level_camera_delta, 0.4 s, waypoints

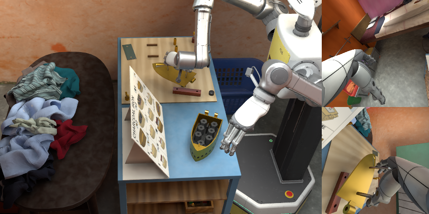R 131 1275 1541, 42 76 50, -79 3 61, 97, tips 10 -3 134, 27 116 132, 8 105 135, -10 118 127. L 271 979 854, 0 100 0, 72 0 70, 104, tips 9 10 133, 25 -112 135, 7 -113 135, -11 -113 131. Base. Camera 1446, 2 71 71, 100 -3 0

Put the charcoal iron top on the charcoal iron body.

R542498436499446500485t494536500i497478504m499488501r501500500 L501500500500500500500 B500500500
